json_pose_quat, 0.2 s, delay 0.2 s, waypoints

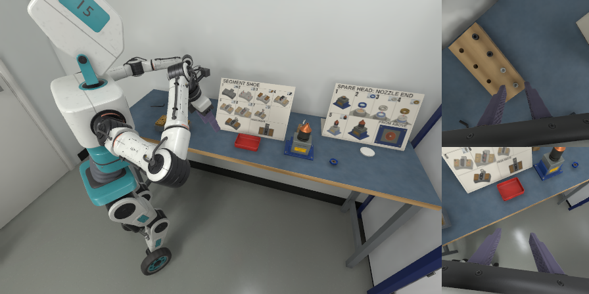R 383 -329 286, 42 0 -91, 0 -100 0, 64. L 610 223 74, 0 0 -100, 9 -100 0, 41. Base. Camera -8 -899 779, 45 59 -67, 79 -61 0
{"right": {"position": [0.383, -0.329, 0.286], "rotation": [0.000, -0.977, 0.001, -0.215], "gripper": 0.064}, "left": {"position": [0.610, 0.223, 0.074], "rotation": [0.001, 0.999, 0.044, -0.001], "gripper": 0.041}, "base": [0.000, 0.000, 0.000]}

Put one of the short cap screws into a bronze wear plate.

{"left": {"position": [0.610, 0.223, 0.058], "rotation": [0.001, 0.999, 0.047, 0.001], "gripper": 0.028}}
